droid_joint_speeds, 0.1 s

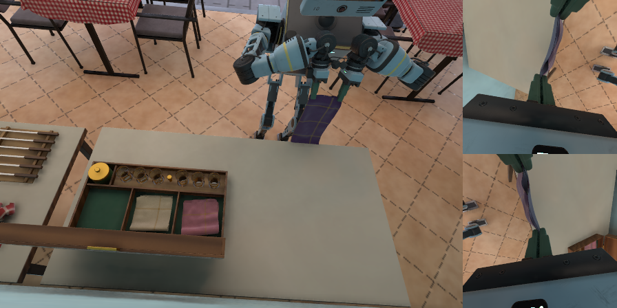R joints 122 19 -59 111 80 -115 -6, 470 -52 289, 38 8 -92, 92 0 38, 2. L joints 130 24 -67 112 86 -106 -4, 470 61 290, 38 -7 -92, -93 -1 -38, 2. Torso joints 368. Base. Camera 1211 -394 1022, -50 2 -86, -6 100 6

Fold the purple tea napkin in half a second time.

[0.19, 0.04, -0.15, -0.11, 0.24, 0.13, 0.02, 0.99, 0.16, 0.01, -0.10, -0.11, 0.19, 0.09, -0.03, 1.00, 0.006, 0.000, 0.000, 0.00]
